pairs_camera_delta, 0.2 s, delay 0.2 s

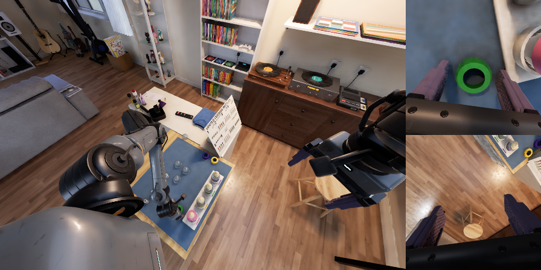R 253 104 310, 0 58 81, -42 -74 53, 94. L -149 458 828, 15 50 85, 53 69 -50, 76. Base. Camera 1737, 0 -58 -81

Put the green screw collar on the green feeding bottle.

R: position x=+0 y=+0 z=+0 | L: position x=+0 y=+0 z=+1 grip=-33 | base forward=+0 left=+0 turn_left=+0.0
